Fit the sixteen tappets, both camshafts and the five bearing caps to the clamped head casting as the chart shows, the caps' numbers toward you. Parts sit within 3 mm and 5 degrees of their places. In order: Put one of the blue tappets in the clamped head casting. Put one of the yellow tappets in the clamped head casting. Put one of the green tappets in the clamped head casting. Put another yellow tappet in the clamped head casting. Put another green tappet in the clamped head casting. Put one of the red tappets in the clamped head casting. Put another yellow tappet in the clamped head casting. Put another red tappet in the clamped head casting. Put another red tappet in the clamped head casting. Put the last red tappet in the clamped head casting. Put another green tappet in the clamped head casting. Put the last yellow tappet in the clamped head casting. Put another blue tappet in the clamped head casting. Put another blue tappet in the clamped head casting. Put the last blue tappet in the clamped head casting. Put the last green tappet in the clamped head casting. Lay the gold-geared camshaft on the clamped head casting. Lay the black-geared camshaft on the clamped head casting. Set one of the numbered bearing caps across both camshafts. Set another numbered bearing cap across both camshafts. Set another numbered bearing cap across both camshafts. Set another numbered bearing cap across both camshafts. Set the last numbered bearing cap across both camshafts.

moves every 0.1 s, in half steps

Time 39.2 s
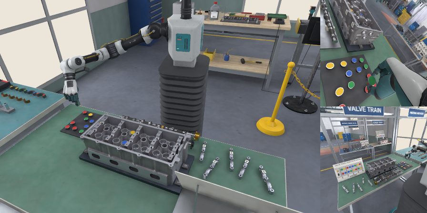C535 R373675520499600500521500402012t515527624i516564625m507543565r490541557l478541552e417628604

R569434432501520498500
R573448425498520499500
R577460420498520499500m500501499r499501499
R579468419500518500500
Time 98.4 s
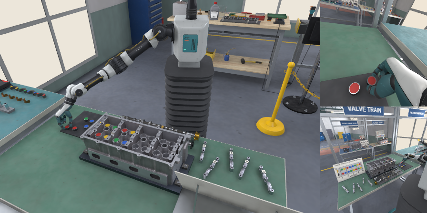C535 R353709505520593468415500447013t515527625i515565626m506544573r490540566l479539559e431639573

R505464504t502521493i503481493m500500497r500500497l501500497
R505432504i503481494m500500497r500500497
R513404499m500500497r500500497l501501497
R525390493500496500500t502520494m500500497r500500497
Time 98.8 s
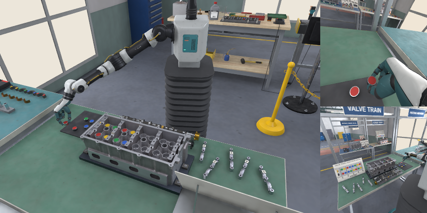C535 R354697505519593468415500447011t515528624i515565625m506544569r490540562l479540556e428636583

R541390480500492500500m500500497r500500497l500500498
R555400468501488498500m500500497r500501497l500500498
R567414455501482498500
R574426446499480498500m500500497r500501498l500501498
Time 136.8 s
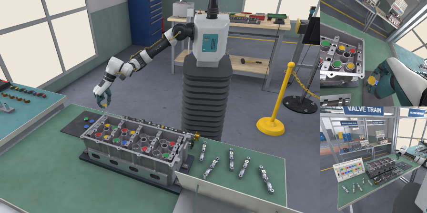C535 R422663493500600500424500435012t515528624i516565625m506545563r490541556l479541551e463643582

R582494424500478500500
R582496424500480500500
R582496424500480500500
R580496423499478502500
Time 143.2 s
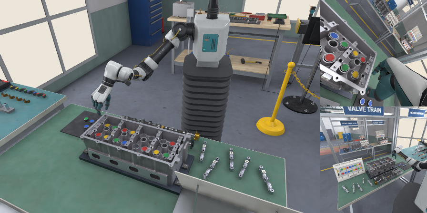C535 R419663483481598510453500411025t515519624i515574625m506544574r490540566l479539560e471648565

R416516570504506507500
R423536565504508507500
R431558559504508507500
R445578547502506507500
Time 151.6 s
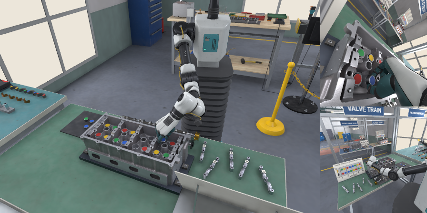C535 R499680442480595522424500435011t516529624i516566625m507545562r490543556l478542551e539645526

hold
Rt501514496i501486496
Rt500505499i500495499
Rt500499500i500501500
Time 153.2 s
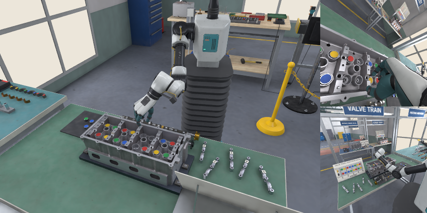C535 R474663456489598515421500439018t515524624i516570625m507543573r490540565l479538558e524651530

R405496556488506490500
R403494556488506492500r500500501l500500501
R403494556486508492500
R403494556486508490500
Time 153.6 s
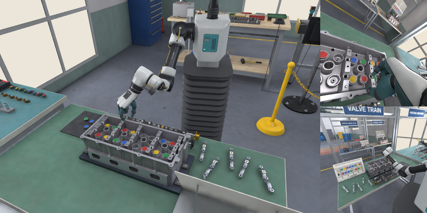C535 R453663467496600505418500443018t515524624i516570625m507543574r490540566l479538559e504655540

R403496556488506490500
R403496556488506492500
R401496555488508492500
R403494556486508492500
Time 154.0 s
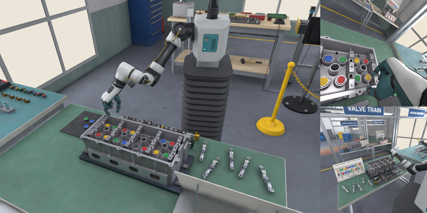C535 R433663478502600497415500447018t515524624i516570625m507543574r490540566l479538559e483654556

R403496556486508492500
R405496556486506492500
R403496556486506492500
R403496556486506492500
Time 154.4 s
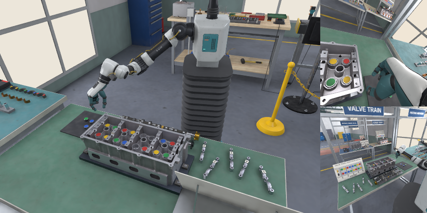C535 R412663490508599487413500451018t515524624i516570625m507543574r490540566l479538559e464643576

R403498556486508492500
R403500556485508494500
R406508554485508494500
R418534547485508494500
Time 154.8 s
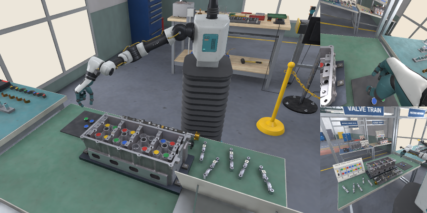C535 R392665500512596476410500456018t515524624i516570625m507543574r490540566l479538559e454628590

R437564538485508494500
R457590527487506494500
R472604519490504497500
R487606509494504498500
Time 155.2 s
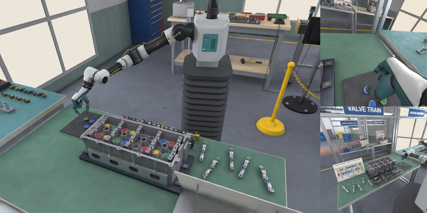C535 R383684506515593468409500459018t515524624i516570625m507543574r490540566l479538559e456633590

R495604505496502499500
R502588501
R506568500
R506536500
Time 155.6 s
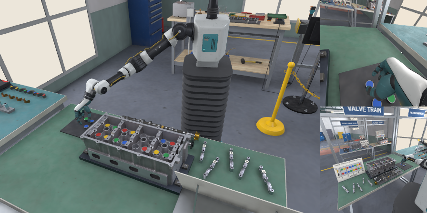C535 R382701506516593466409501459018t515524624i516570625m507543574r490540566l479538559e462641580

hold
hold
hold
hold
R504510501t500496500i500504500
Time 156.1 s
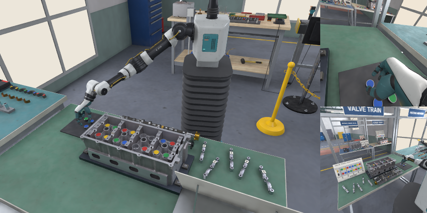C535 R382702506515593466409500459018t515523624i516570625m507543574r490540566l479538559e462642579

R504522501
R506526502
R506522502
R504512501
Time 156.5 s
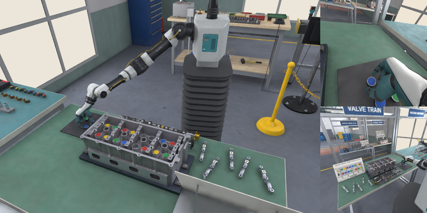C535 R382708506515593466409500459024t515520624i516574625m507543574r490540566l479538559e464643574

hold
hold
hold
hold
R507494504
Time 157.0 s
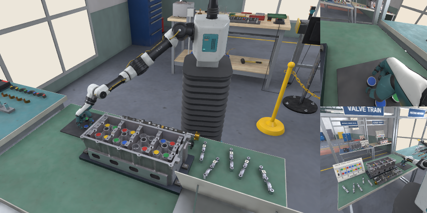C535 R382709506515593466409500460024t515520624i516574625m507543574r490540566l479538559e464642573

hold
R507494504
hold
hold
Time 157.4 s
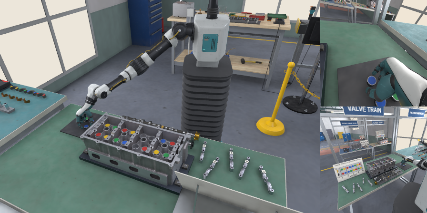C535 R382709506515593466409500460024t515520624i516574625m507543574r490540566l479538559e464643574

hold
Rt500505500i500496500
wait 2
Rt500504500i500496500
hold
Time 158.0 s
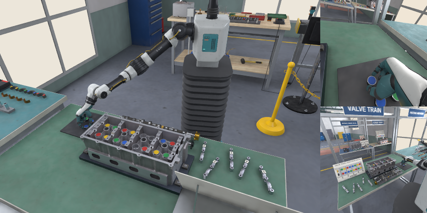C535 R382709506515593466409500460015t515526624i516569625m507543574r490540566l479538559e464643574

Rt500503500i500496500
Rt500503500i500496500
Rt499500500i499500500
Rt500507498i500493498m500500499r500500499l500501499
R505490504t501515496i502486496m500500497r500500497l501501498
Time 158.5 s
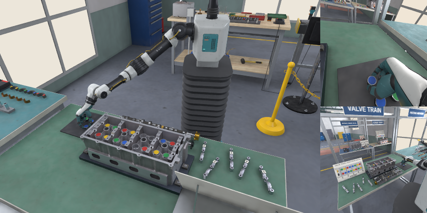C535 R382708506515593466409500460012t515528624i515567625m507543574r490540565l479539559e464643574

R505466504t502519494i503481494l501500497
R505436504m500500497r500500497l501500497
R508410500499498502500t502518495i503481494m500500497r500500497
R518396497500492500500m500500497r500500497l500500498
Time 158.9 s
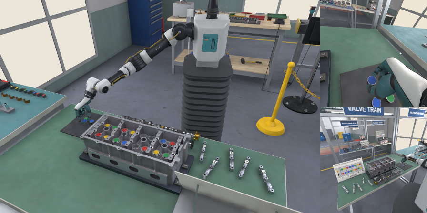C535 R383695506515593467409500459011t515529624i516566625m507543570r490540561l479539555e461641583

R530392488500484500500m500500497r500500497l500500498
R543398479498476499500i502482494m500500497l500501498
R558408471500472500500m500500497r500501497l500501498
R569418463501468498500
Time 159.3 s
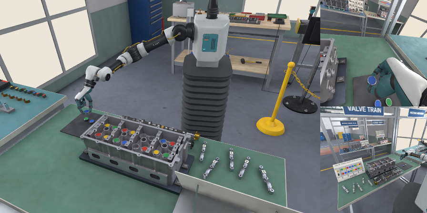C535 R393676501520593470417499444011t515528624i516565625m507543566r490541558l479540553e454630593

R579434458501466498500t502519494m500500497l500501498
R586444454498466499500m500501498r499501499
R591454451498466499500
R593464450501466498500
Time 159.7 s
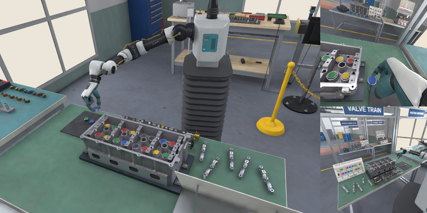C535 R410666491527593475433500426011t515529624i515565625m507544564r490542557l478541551e453626593

R596474448501468498500m500501499r500501499l500501500
R596482446500468500500
R596488446500468500500
R598490447500466500500
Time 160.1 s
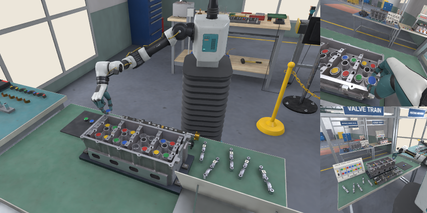C535 R430663480532593483452500412012t515529624i515565625m507545563r490542556l478542551e458636583

R596494448500466500500
R598496447498466499500
R598496447498468499500
R598496447500468500500
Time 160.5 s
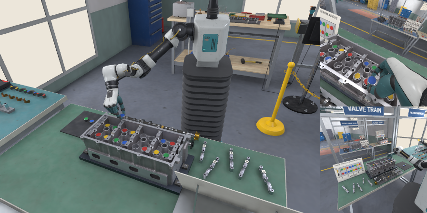C535 R450663468536593490474500403012t515529624i515565625m507545563r490542556l478542551e467645568

R596496446500468500500
R596496448500468500500
R598498449500470500500
R597502451500476500500
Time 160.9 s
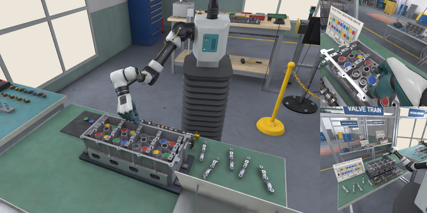C535 R470663457537593499496500400012t515529624i515565625m507545563r490542556l478542551e481649551

R595510450500482500500
R585522456500490500500
R558538471
R529544487
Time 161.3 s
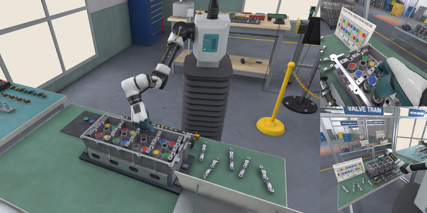C535 R485670449537593502503501400012t515529624i515565625m507545563r490542556l478542551e494651541

R509530498
hold
R501498502499500502500
hold
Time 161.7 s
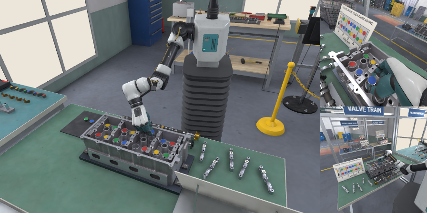C535 R485673449537593501503500400012t515529624i515565625m507545563r490542556l478542551e496652542

hold
hold
hold
R500496500
hold
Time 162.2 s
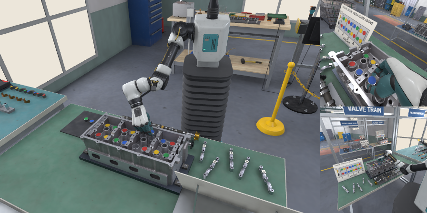C535 R485673449537593501503500400012t515529624i515565625m507545563r490542556l478542551e496652542

hold
hold
R502506501
R502518501
R502522501
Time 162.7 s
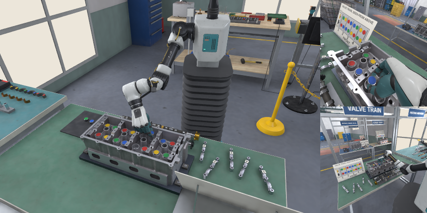C535 R485675448537593501503500400012t515529624i515565625m507545563r490542556l478542551e496653542

R502520501
R504516501
R504514501
R501510502
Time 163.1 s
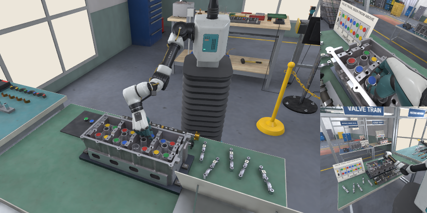C535 R485680448537593501503500400012t515529624i515565625m507545563r490542556l478542551e497653543

R501506502
hold
hold
hold
Rt500510498i501491498
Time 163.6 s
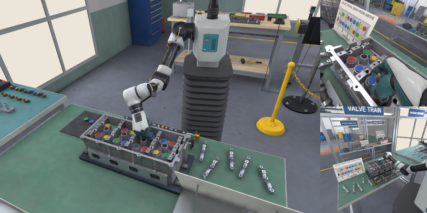C535 R485681448537593501503500400012t515528624i515565625m507545563r490542556l478542551e497654543

Rt500499500i500499500
Rt500498500i500502500
Rt500497500i500503500
hold
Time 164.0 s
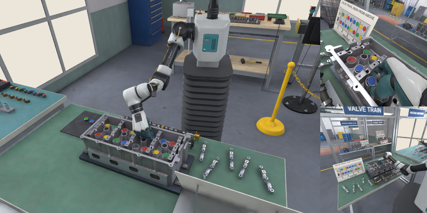C535 R485681448537593501503500400016t515525624i515568625m507545563r490542556l478542551e497654543

R502492501
R501468502i500501500
R499438504t500499500m500500501r500500501l500500501
R479420515499504502500m500499505r500500503l501498503
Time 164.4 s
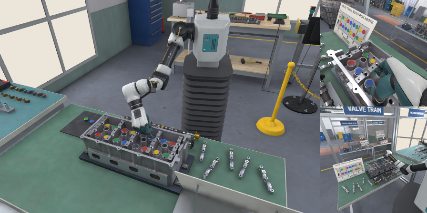C535 R484673449537593501503500400018t515524624i515569625m507545563r490542557l478542551e496653542

R454420529499508502500t500499500i500501500m500498507r500499503l501497504
R426442541501516504500m500498508r500498506l500499504
R410468545500522506500m499500506l500499503
R404486545502528509500r500500504
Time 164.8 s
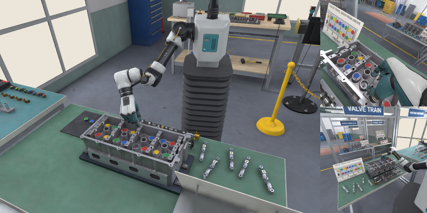C535 R468663457533594497490500401018t515524624i515570625m506543572r490540563l478539556e485650548

R400492544501532511500r500500502l500500502
R402496545501532511500m500500501r500500502l501500502
R401496547502532509500m500500501
R402496551504532509500r500500501l501500502
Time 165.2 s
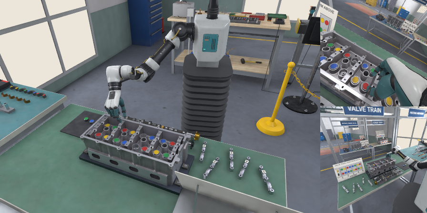C535 R446663466525596491467500406018t515524624i515570625m506543573r490541565l479539558e474648559

R404496554504532509500m500500501r500500501
R408496559506532510500l500500501
R411496564506532510500
R416498570506532510500
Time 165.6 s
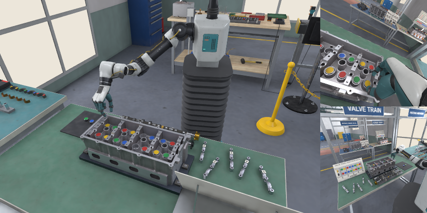C535 R426663479516598490446500416018t515524624i515570625m506543574r490540566l479539560e465643571

R418502575506532510500
R424508576506532510500
R428514579506532508500
R431520580509532507500
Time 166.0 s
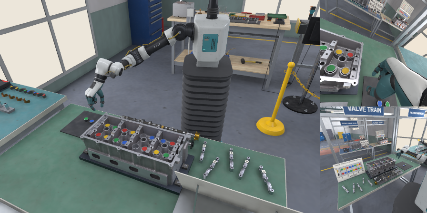C535 R409666495508599492428500431018t515524624i515570625m506543574r490540566l479539560e457634587

R431528580509532507500
R434538577509532507500
R437550574509532507500
R445564563509530507500
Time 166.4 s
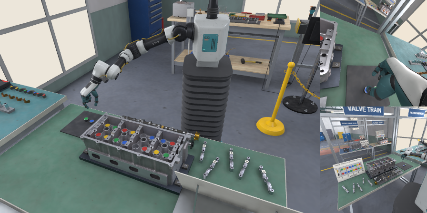C535 R395675511502600496414500449018t515524624i515570625m506543574r490540566l479539560e453626597

R452580553507526506500
R465592536505520504500
R477596523504512501500
R491588510
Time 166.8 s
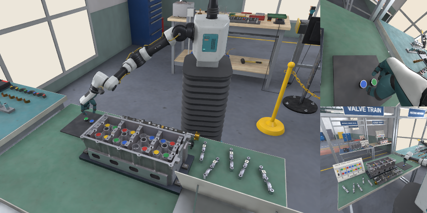C535 R388695518501600500408501460018t515524624i515570625m506543574r490540566l479539560e459639594

R499566502501500502500
R504536499
hold
hold
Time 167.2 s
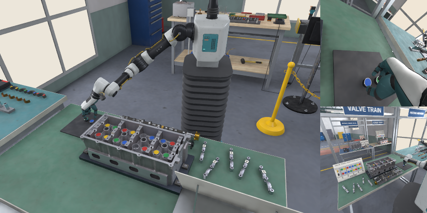C535 R388702518500600500408500460018t515524624i515570625m506543574r490540566l479539560e463645590

hold
R501510502t500496500i500503500
R501524502
R502530501
